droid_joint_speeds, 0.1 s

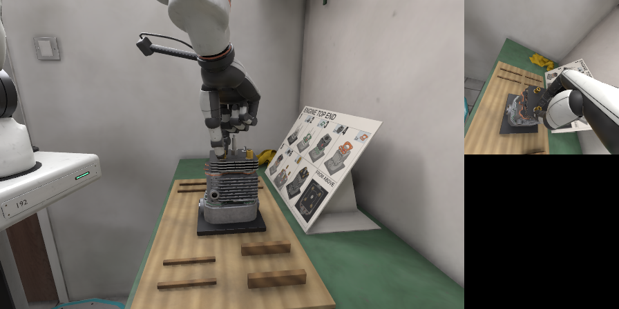R joints 3 18 106 -116 -72 91, 566 109 1006, 0 0 -100, 12 99 0, 0, tips 21 51 176, 23 81 178, 10 64 89, -14 60 80, -31 60 72. Torso joints 548. Base. Camera 686 -410 1144, -18 94 -28, 98 18 -1

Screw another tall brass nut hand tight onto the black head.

[-0.04, 0.25, -0.36, -0.02, -0.62, -0.24, 1.00, -0.010, -0.040, 0.010, -0.010, 0.042, 0.009, 0.000, 0.000, 0.000, 0.000, 0.000, 0.000, 0.000, 0.000, 0.000, 0.000, 0.000, 0.000, 0.00]
